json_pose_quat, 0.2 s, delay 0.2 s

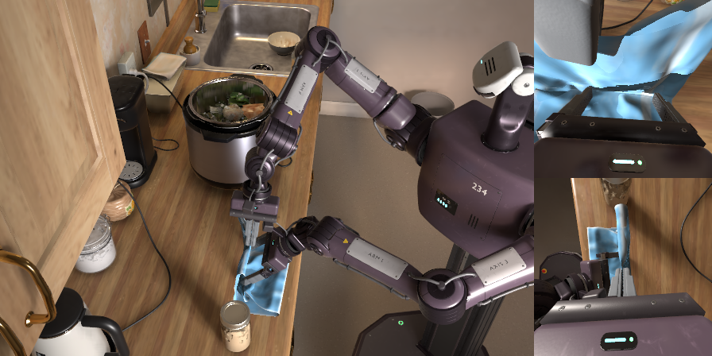R 523 -292 1050, 24 13 -96, 71 -70 8, 2. L 512 -319 927, 53 -52 -66, -70 -71 0, 110. Camera 1033 453 2079, -44 -59 -67, -80 60 0
{"right": {"position": [0.523, -0.292, 1.050], "rotation": [0.012, -0.911, -0.389, -0.136], "gripper": 0.002}, "left": {"position": [0.512, -0.319, 0.927], "rotation": [0.155, 0.844, -0.345, 0.380], "gripper": 0.110}}

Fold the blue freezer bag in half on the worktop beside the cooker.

{"right": {"position": [0.517, -0.284, 1.048], "rotation": [-0.005, -0.908, -0.394, -0.142], "gripper": 0.001}, "left": {"position": [0.512, -0.318, 0.924], "rotation": [0.153, 0.846, -0.345, 0.377]}}
